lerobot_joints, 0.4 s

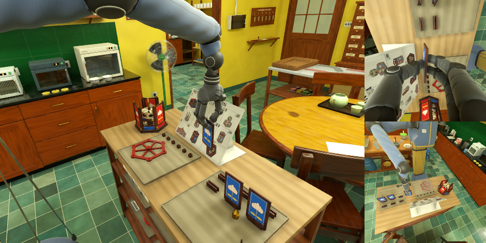R joints 100 47 -118 75 -72 15 -52, 868 -499 256, -3 5 -100, -98 18 4, 0, tips 0 -11 176, 15 10 178, -15 11 178. Torso joints 902. Base. Camera 307 -1088 679, 52 72 -45, 80 -60 -5
{"j1.pos": 100.2, "j2.pos": 46.7, "j3.pos": -118.5, "j4.pos": 74.5, "j5.pos": -71.8, "j6.pos": 15.3, "j7.pos": -51.7, "grip.pos": 0, "thumb_x.pos": 0.0, "thumb_y.pos": -10.9, "thumb_z.pos": 176.0, "index_x.pos": 15.2, "index_y.pos": 10.5, "index_z.pos": 178.2, "middle_x.pos": -15.2, "middle_y.pos": 10.7, "middle_z.pos": 177.8, "t1.pos": 902.0, "forward.pos": 0.0, "left.pos": 0.0, "turn_left.pos": 0.0}

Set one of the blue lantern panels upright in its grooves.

{"j1.pos": 101.0, "j2.pos": 41.6, "j3.pos": -116.0, "j4.pos": 78.2, "j5.pos": -72.3, "j6.pos": 19.8, "j7.pos": -31.8, "grip.pos": 0, "thumb_x.pos": 0.0, "thumb_y.pos": 8.5, "thumb_z.pos": 166.0, "index_x.pos": 15.2, "index_y.pos": -5.6, "index_z.pos": 170.9, "middle_x.pos": -15.2, "middle_y.pos": -5.2, "middle_z.pos": 170.9, "t1.pos": 901.2, "forward.pos": 0.0, "left.pos": 0.0, "turn_left.pos": 0.0}
